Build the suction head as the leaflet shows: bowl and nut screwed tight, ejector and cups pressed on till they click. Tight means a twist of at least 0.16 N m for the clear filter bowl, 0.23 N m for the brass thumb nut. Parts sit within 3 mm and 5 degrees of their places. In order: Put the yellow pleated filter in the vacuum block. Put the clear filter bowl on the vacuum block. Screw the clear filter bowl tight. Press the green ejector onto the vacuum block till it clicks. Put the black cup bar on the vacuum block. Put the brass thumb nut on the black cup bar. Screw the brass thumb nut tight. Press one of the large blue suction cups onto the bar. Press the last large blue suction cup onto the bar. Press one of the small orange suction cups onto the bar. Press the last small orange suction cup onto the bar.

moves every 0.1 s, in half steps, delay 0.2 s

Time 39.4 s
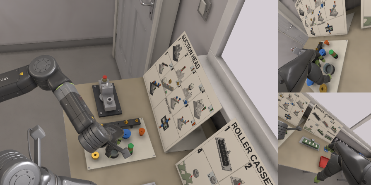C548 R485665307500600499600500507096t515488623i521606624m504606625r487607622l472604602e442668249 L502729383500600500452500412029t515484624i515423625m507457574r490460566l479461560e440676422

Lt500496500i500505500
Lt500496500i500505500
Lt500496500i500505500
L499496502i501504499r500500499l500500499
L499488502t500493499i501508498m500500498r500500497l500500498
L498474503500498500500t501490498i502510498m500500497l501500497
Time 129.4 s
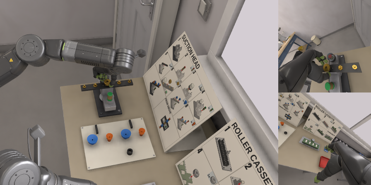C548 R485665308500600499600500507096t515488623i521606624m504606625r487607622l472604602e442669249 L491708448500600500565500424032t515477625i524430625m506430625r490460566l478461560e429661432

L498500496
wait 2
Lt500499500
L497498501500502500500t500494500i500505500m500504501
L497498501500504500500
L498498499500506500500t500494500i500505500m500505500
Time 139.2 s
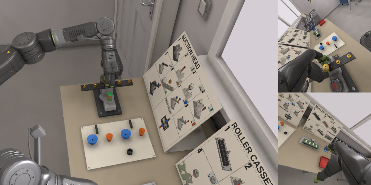C548 R485665308500600499600500507096t515488623i521606624m504606625r487607622l472604602e443669249 L492709449501600499468501595022t515473624i524436625m506436625r490458556l478458551e414680458

L497498498502468501500t501501500i500497500m500498500
L497498501502444501500t501501500i500497500m500497500
L497496501500420500500t501502500i500497500m500497500
Re503500502 L497496498501406498500e428498537
L498496496501400498500t500501500m500497500r500500502l500501501
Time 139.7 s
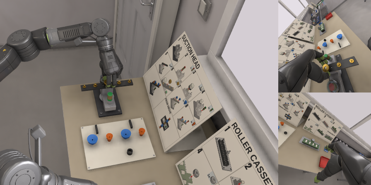C548 R485665308500600499600500507096t515488623i521606624m504606625r487607622l472604602e443669249 L491709450499600500440499580028t515476624i524432625m506433625r490458556l478458551e404682465

L499496495501402498500i500499500r500501504l501502503
L499500497500404500500l501503504
L501498498500402500500r500501506l501501505e495482497
L499496497500400500500
L498496496500396500500i500499500r500500504l500500503
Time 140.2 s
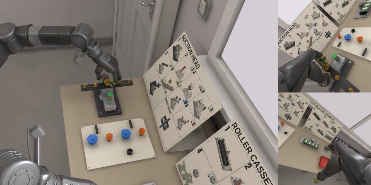C548 R485665308500600499600500507096t515488623i521606624m504606625r487607622l472604602e443669250 L491710449499600500400499502032t515477624i524430625m506429625r490460560l479461555e393679469

L498496496501388498500e549458466
L499496497500386500500r500500502l500500502
L498494499502388501500
L498498499501388503500e582468434
L497498498501386503500e582470425
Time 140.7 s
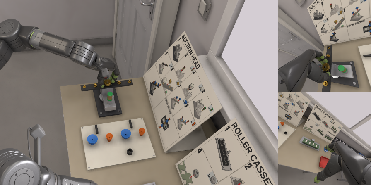C548 R485665308500600499600500507096t515488623i521606624m504606625r487607622l472604602e443669250 L491709449500600499444499417033t515477624i524429625m506429625r490460565l479461559e406670460

L498498496501388503500e578470416
L498498496501392503500e574478411
L497496498501402503500e568484410
L497496498500422500500e551482419
L499492497501456498500
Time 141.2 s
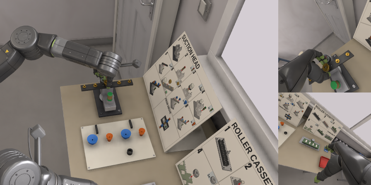C548 R485665308500600499600500507096t515488623i521606624m504606625r487607622l472604602e443669250 L491710448500600499542500409033t515477624i524429625m506429625r490460566l479461559e426663438

hold
hold
hold
L498498499500504500500t500496500i500503500m500504500
L498498499500506500500t500494500i500504500m500505500
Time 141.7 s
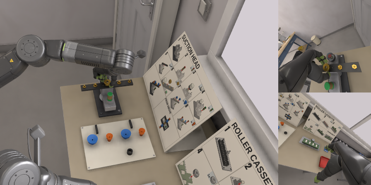C548 R485665308500600499600500507096t515488623i521606624m504606625r487607622l472604602e443669250 L491709448500600500565500424033t515477624i524429625m506429625r490460566l479461560e429662432

L497498498500506500500m500505500
L497498498500506500500t500495500i500504500m500505500
L498498499500508500500t500501500m500501500
L498498499500514500500t500497499i499500500m500502499
L498498499500534500500t500493498i500501499m500503498r500500498l500500499e480482514
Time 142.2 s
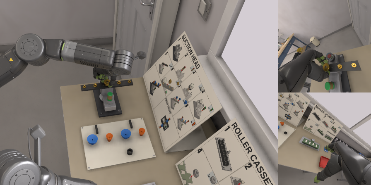C548 R485665308500600499600500507096t515488623i521606624m504606625r487607622l472604602e443669250 L491709448500600500561500420024t515473625i524433625m506434626r490460566l479461560e428661433

L499498497500558500500t501488497i500503499m500505498r500500497l501500497
L498496499500582500500t500490497i500504499
L498498499498600499500t500493499i499503500r500500497l501499497
L498498499498610499500r500500497l501500498e426520584
L500496500498612499500t500492498l500500498
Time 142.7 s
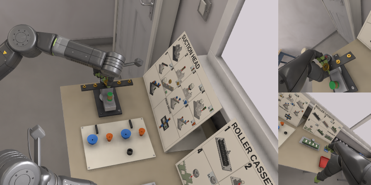C548 R485665308500600499600500507096t515488623i521606624m504606625r487607622l472604602e443669250 L491709448499600500515500401022t515471624i524433625m506434625r490460563l479461557e416656445

L500498500500610500500t501491498i500504499m500506498r500500497l500500498
L499496497501610498500t501490497l500500498
L498496496499608497500t501489497r500499497l500499498
L498496496498608499500l500499498
L498496496500602500500r500499498
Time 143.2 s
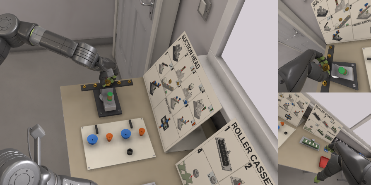C548 R485665308500600499600500507096t515488623i521606624m504606625r487607622l472604602e443669250 L491709449499600500422499437022t515472624i524434625m506435625r490460559l479460554e396668464

L499496497501596498500r500499498l500499498e479528516
L499496497499592497500
L499496497500594500500e523530500
L499496497500596500500r499498499e546536492
L499496497500602500500
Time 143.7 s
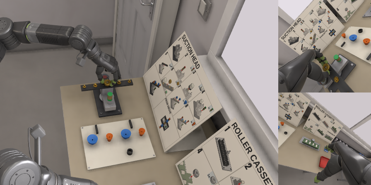C548 R485665308500600499600500507096t515488623i521606624m504606625r487607622l472604602e443669250 L491709450499600500403499523022t515472624i524434625m506435625r490459556l478459551e394677468

L499496495500606500500
L499496495500594500500
L497496494500576500500
L497496494500542500500
hold
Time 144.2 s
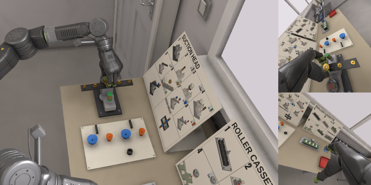C548 R485665308500600499600500507096t515488623i521606624m504606625r487607622l472604602e443669250 L492709450500600500457500590022t516472624i524434625m506435625r490457556l478458551e413680459

hold
hold
Lt499492498i500502499m500503499
L496498495502496501500t500498500i500501500m500501500
L496498495502494501500t500501500i500499500m500499500
